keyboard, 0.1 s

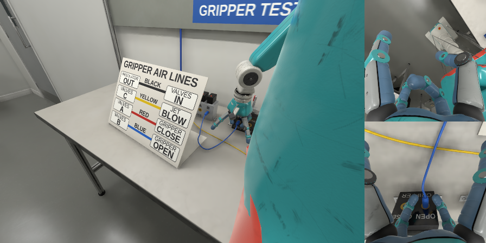R 213 359 473, 5 100 8, -18 -6 98, 108, tips 0 -95 109, 95 0 109, 0 27 123, -27 0 123. L -311 -192 57, 0 100 0, 54 0 84, 50, tips 0 32 123, 73 0 123, 0 -32 123, 17 0 79. Base. Head -57 35. Camera 411, 0 58 81, 100 0 0

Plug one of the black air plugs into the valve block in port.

R> a1 r6 s1 q1 L> x1
